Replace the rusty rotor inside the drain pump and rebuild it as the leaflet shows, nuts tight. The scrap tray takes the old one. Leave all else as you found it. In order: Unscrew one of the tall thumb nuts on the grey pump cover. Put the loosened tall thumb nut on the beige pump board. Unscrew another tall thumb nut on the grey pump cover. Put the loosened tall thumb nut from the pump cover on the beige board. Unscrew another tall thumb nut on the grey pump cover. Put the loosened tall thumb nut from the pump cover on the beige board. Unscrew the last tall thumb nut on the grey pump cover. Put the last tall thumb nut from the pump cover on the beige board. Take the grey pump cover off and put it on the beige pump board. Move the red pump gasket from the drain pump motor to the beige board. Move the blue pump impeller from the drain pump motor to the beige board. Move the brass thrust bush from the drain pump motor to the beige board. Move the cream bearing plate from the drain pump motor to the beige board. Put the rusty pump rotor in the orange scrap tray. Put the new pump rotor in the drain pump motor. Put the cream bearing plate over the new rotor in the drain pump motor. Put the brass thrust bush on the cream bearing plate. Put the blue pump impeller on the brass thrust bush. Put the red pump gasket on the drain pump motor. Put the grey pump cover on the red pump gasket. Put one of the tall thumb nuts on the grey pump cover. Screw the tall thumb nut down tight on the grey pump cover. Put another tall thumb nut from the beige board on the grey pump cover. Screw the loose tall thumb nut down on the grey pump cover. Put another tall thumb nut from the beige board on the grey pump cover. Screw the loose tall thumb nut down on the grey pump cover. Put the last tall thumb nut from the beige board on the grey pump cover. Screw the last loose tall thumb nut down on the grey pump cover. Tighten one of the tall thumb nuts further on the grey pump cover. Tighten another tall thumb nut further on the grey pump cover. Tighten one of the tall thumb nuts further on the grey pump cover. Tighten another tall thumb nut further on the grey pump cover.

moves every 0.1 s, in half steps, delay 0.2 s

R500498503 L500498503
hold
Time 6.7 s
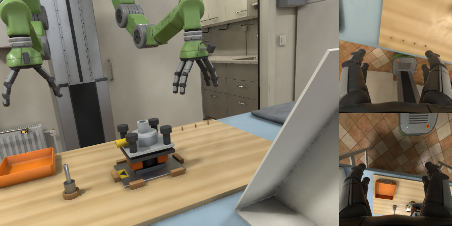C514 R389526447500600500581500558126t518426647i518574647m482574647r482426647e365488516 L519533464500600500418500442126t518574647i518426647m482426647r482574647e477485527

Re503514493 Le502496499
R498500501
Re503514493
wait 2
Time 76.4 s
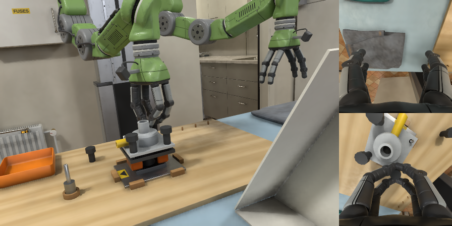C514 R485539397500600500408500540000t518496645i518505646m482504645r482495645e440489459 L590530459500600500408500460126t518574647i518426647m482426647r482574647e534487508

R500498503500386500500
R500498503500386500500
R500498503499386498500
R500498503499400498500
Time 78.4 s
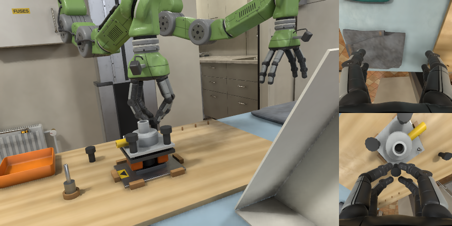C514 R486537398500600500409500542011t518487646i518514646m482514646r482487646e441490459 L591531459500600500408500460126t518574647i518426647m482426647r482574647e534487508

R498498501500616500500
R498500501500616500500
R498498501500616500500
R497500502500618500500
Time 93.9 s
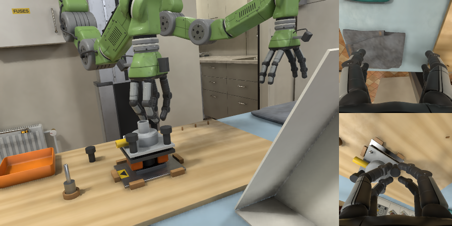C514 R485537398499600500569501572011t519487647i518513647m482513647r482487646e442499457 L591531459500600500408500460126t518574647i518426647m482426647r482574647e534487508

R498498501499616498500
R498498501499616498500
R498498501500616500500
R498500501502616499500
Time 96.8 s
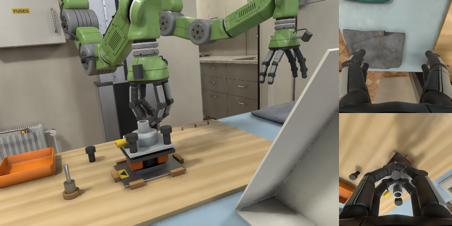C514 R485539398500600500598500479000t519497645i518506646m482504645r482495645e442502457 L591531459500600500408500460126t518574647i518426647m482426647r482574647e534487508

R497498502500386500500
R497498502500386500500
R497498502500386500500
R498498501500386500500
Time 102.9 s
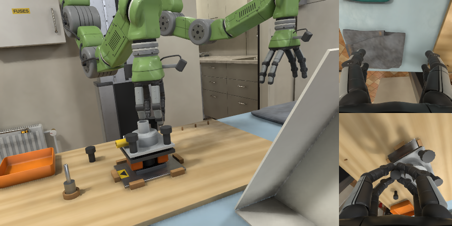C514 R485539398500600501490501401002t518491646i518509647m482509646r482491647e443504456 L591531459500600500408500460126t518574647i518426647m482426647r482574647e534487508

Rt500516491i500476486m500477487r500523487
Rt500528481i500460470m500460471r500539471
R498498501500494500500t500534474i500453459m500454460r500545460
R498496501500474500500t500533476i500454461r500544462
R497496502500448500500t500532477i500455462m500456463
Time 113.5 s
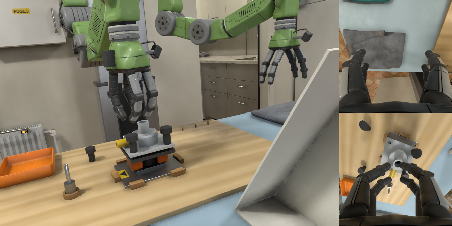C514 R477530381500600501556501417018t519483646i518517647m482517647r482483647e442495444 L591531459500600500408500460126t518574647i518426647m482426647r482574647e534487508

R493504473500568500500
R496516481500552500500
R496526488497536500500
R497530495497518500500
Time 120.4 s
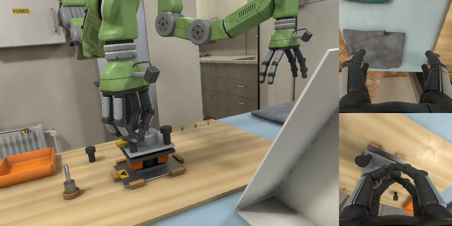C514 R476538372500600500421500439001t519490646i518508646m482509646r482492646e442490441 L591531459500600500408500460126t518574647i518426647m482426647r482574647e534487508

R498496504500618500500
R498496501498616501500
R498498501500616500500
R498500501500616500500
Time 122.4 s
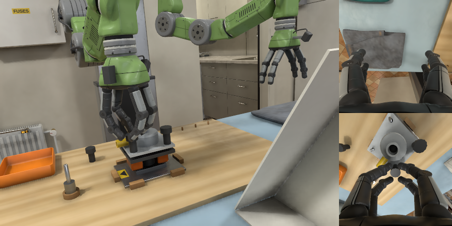C514 R476537373499600500579501439010t519487647i518513646m482513646r482487646e442495440 L591531459500600500408500460126t518574647i518426647m482426647r482574647e534487508

R498506501499616498500
R497504502500598500500
R497502502500554500500
hold
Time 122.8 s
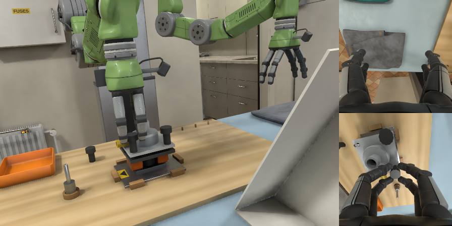C514 R476539372500600501504501400010t519487647i518513646m482513646r482487646e442495440 L591531459500600500408500460126t518574647i518426647m482426647r482574647e534487508

hold
Rt500502500i500499500m500499500r500501500
Rt500505500i500495500m500495500r500505500
Rt500505500
Rt500505500i500495500m500495500r500505500
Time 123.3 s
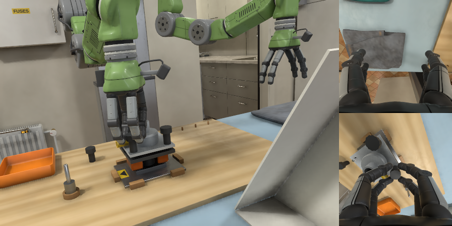C514 R476539372500600500489501401007t519489647i518512646m482512647r482488647e442495440 L591531459500600500408500460126t518574647i518426647m482426647r482574647e534487508

R500498503500498500500t500505500i500495500m500495500r500505500
R500498503500482500500t500502499i500497499m500497499r500503499
R497500502500462500500t500513494i500482491m500481491r500518491
R497500502500430500500t500525485i500465477m500465477r500535477
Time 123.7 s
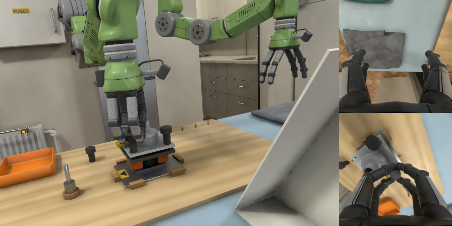C514 R476539373500600501492501400000t519493647i518507647m482508647r482492647e442495440 L590530459500600500408500460126t518574647i518426647m482426647r482574647e534487508

R500498503500402500500t500534475i500454461m500454461r500546461
R500498503500390500500
R498496501499386498500
R498496501499386498500m500457462
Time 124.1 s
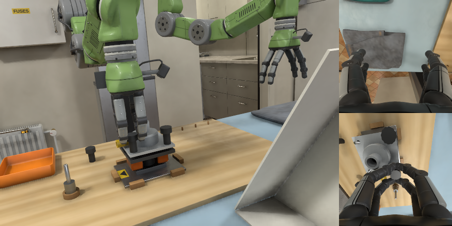C514 R476540373500600501549501413000t519496645i518505646m482504645r482495645e442495440 L590531459500600500408500460126t518574647i518426647m482426647r482574647e534487508

R500496503500386500500
R500498503500384500500
R500498503500384500500
R500498503500386500500
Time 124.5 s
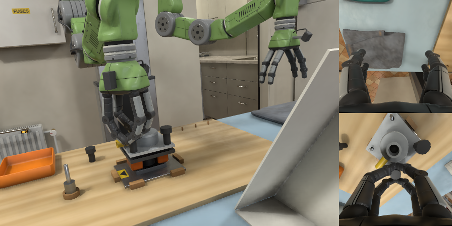C514 R476539373500600500598500481000t519497645i518506646m482504645r482495645e442495440 L590530459500600500408500460126t518574647i518426647m482426647r482574647e534487508

R500498503500386500500
R498498504500386500500
R497498502500386500500
R498498501500384500500
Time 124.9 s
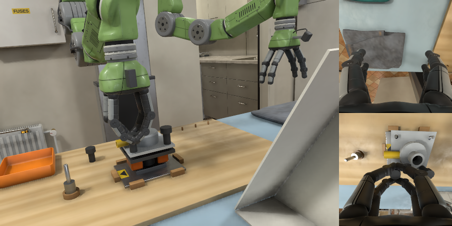C514 R476539373500600500570500571000t519497645i518506646m482504645r482495645e442494440 L590530459500600500408500460126t518574647i518426647m482426647r482574647e534487508

R497498502500384500500
R498496504500386500500r500544462
R498498501499386498500
R498498501499386498500
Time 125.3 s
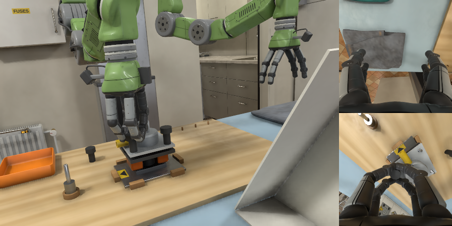C514 R475539373500600500501500600000t519497645i518506646m482504645r482495645e442492440 L591531459500600500408500460126t518574647i518426647m482426647r482574647e534487508

R498496501500386500500
R498498501498386501500
R498498501499384498500
R498498501500386500500
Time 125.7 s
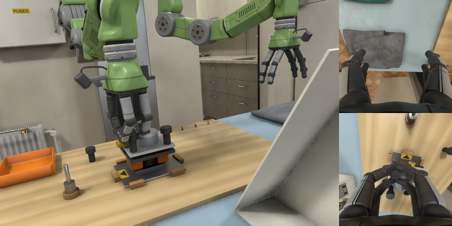C514 R475539373500600500424500565000t519497645i518506646m482504645r482495645e442491441 L590530459500600500408500460126t518574647i518426647m482426647r482574647e534487508

R498498501500386500500
R498498501500386500500
R498498501499386498500
R500498503499396498500
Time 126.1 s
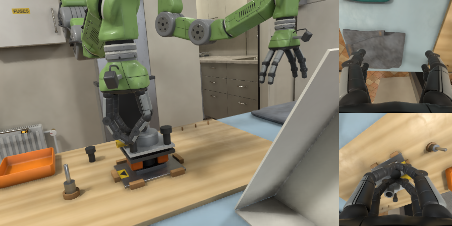C514 R475539372500600500401500484000t519497645i518506646m482504645r482495645e442489441 L590530459500600500408500460126t518574647i518426647m482426647r482574647e534487508

R497498502500412500500
R500498503500424500500
R500498503500452500500
R498498504500482500500
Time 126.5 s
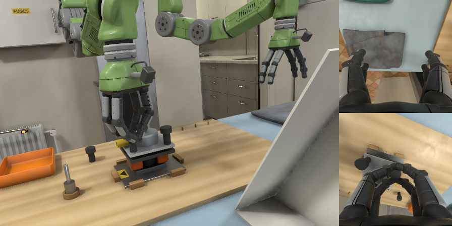C514 R476539373500600500438500422000t519497645i518506646m482504645r482495645e441487442 L590530459500600500408500460126t518574647i518426647m482426647r482574647e534487508

Rt499530478i500457464m500458465r500543465
Rt499525484i500462473m500464474r500537474
Rt499524485i500463474m500465475r500536475
R498498501500508500500t500518489i500471481m500473482r500528482
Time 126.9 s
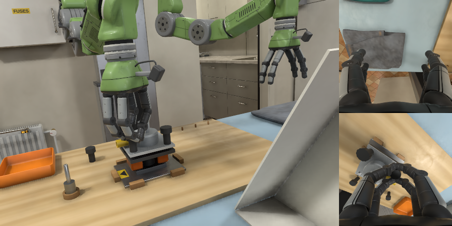C514 R476539373500600500450500413000t519497645i518506646m482504645r482495645e441487442 L591531459500600500408500460126t518574647i518426647m482426647r482574647e534487508

R498498501500520500500t500504497i500489494m500491494r500510494
R500494503500554500500t500492501i500505500m500506500r500495500
R500490503500594500500t500491501i500508501m500508501r500492501
R498488501500614500500
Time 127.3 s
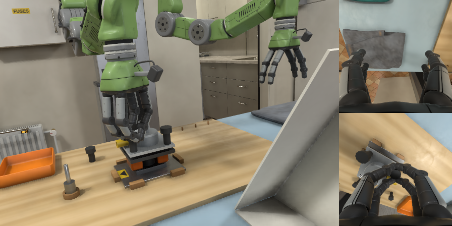C514 R476539373500600500433500426000t519494646i518506645m482506645r482494645e442487442 L590530459500600500408500460126t518574647i518426647m482426647r482574647e534487508

R497490502500618500500i500506501m500505501
R497492502500616500500i500502500
R498496501500616500500
R498498501500616500500
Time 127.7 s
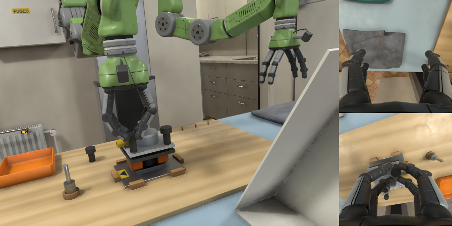C514 R476537373500600500400500504011t519487647i518513647m482513646r482487646e442489441 L591531459500600500408500460126t518574647i518426647m482426647r482574647e534487508

R498500501500618500500
R498500501500618500500
R497498502500616500500
R497496502500618500500
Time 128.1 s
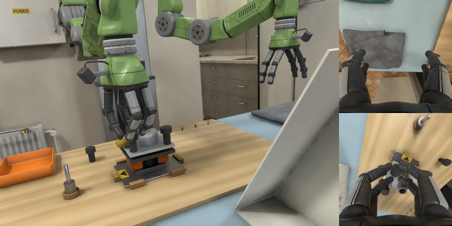C514 R476537373500600500440500580011t519487647i518513646m482514647r482487647e442491441 L591531459500600500408500460126t518574647i518426647m482426647r482574647e534487508

R497498502500618500500
R498498501500616500500
R500498503500616500500
R500500503500616500500
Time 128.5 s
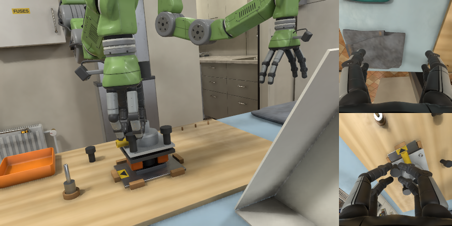C514 R475537373500600500525500597011t519487647i518513646m482514647r482487647e442492440 L590530459500600500408500460126t518574647i518426647m482426647r482574647e534487508

R498498501500616500500
R498498501500618500500
R497498502500618500500
R497498502500616500500
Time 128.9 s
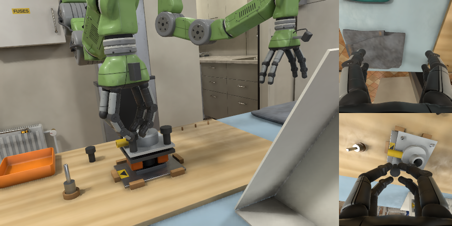C514 R476537373500600500595500531011t519487647i518513646m482514647r482487647e442493440 L591531459500600500408500460126t518574647i518426647m482426647r482574647e534487508

R497498502500616500500
R497500502500616500500
R498498501500618500500
R498502501500616500500
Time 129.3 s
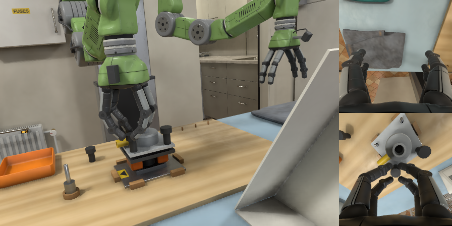C514 R476537373499600500590501456011t519487647i518513646m482514647r482487647e442494440 L591531459500600500408500460126t518574647i518426647m482426647r482574647e534487508

R498506501499616498500
R498508501499616498500
R497508502500612500500
R497504502500574500500
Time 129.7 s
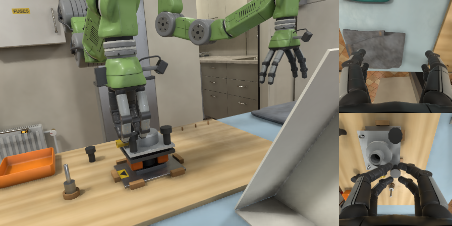C514 R476538373500600500522500402011t519487647i518513646m482514647r482487647e442495440 L591531459500600500408500460126t518574647i518426647m482426647r482574647e534487508

hold
hold
hold
Rt500505500i500496500m500495500r500505500
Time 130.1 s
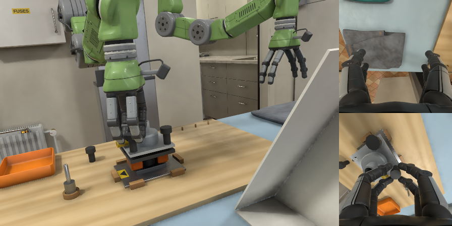C514 R476539373500600501490501401011t519487647i518513646m482514647r482487647e442495440 L591531459500600500408500460126t518574647i518426647m482426647r482574647e534487508

hold
Rt500505500i500496500m500495500r500505500
Rt500505500i500496500m500495500r500505500
Rt500505500i500496500m500495500r500505500
Ri500496500
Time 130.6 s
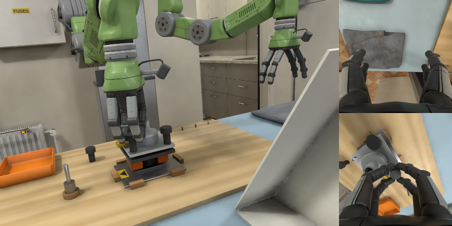C514 R476539373500600500490500401001t519492647i518509646m482508647r482492647e442495440 L591531459500600500408500460126t518574647i518426647m482426647r482574647e534487508

R498498501500492500500t500506497i500492497m500491496r500509496
R498498501500472500500t500518490i500475486m500474485r500526485
R498498501500444500500t500524486i500467479m500466478r500534478
R498498501499412498500t500524485i500466477m500465476r500535476
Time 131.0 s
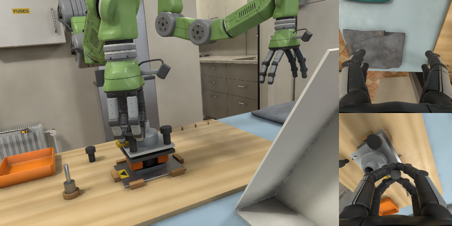C514 R476539373500600501499501400000t519496646i518507646m482506647r482495647e442495440 L591531459500600500408500460126t518574647i518426647m482426647r482574647e534487508

R498498504499392498500t499526483i500462473m500462472r500538472
R498498504500386500500t499529480i500459468m500459468r500542467
R500498503501386502500t499531477i500456463m500456463r500545462
R498498501500386500500t500532475i500454461m500455460r500546459
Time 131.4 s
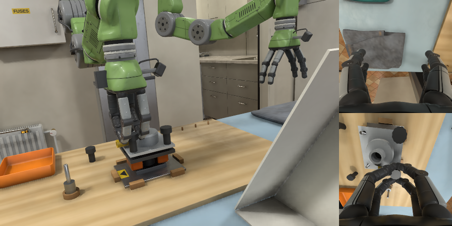C514 R476539373500600500568500427000t519497646i518506646m482504646r482495646e442495440 L590530459500600500408500460126t518574647i518426647m482426647r482574647e534487508

R498498501500386500500
R500498503500386500500
R500498503500384500500
R500498503500384500500
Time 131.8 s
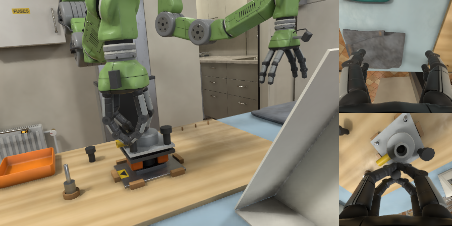C514 R476539373500600500600500505000t519498645i518507646m482504646r482495646e442494440 L590530459500600500408500460126t518574647i518426647m482426647r482574647e534487508

R500498503500386500500
R498498504500386500500
R497498502500386500500
R498498501500386500500
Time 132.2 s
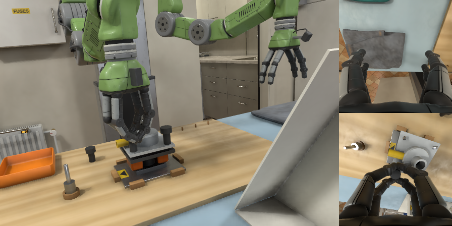C514 R475539373500600500560500580000t519498645i518507646m482504646r482495646e442493440 L590530459500600500408500460126t518574647i518426647m482426647r482574647e534487508

R498498501500384500500
R497498502500384500500
R497498502500386500500
R498498501499386498500
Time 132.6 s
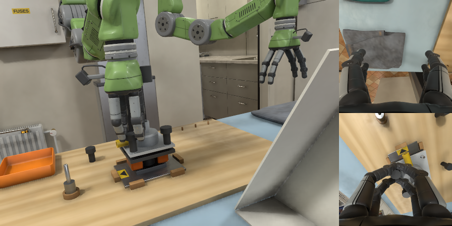C514 R475539373500600500477500597000t519498645i518507646m482504646r482495646e442491441 L590530459500600500408500460126t518574647i518426647m482426647r482574647e534487508

R498498501499386498500
R497498502500386500500t499531476
R498498504500386500500
R498498501500386500500
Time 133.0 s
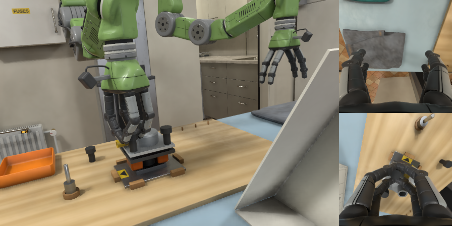C514 R475539373500600500411500545000t519498645i518507646m482504646r482495646e442489441 L590530459500600500408500460126t518574647i518426647m482426647r482574647e534487508

R498498501500386500500
R500498503499384498500
R498498501499392498500
R497498502500406500500
